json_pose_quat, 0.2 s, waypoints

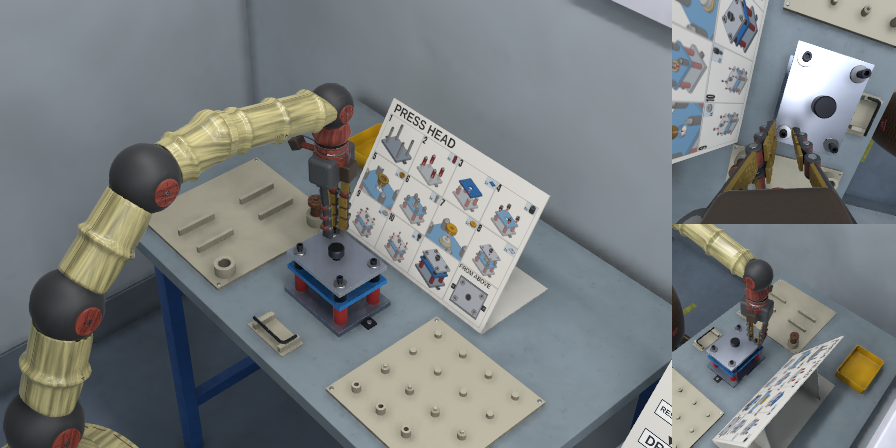R 704 -67 125, -1 0 -100, -99 -12 1, 25. Base. Camera -514 -1050 1470, 59 47 -65, 62 -79 -1
{"arm": {"position": [0.704, -0.067, 0.125], "rotation": [0.003, 0.747, -0.664, -0.001], "gripper": 0.025}, "base": [0.000, 0.000, 0.000]}

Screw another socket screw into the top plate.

{"arm": {"position": [0.704, -0.067, 0.130], "rotation": [-0.001, 0.805, -0.593, 0.000]}}
